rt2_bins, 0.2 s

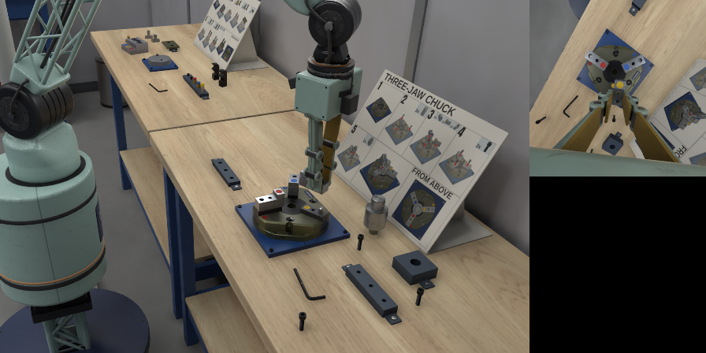R 573 -475 138, 0 2 -100, 89 46 1, 24. Base. Camera 53 -1352 717, 35 79 -50, 92 -39 3

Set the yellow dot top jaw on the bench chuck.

0 125 119 116 128 128 135 255 128 128 128
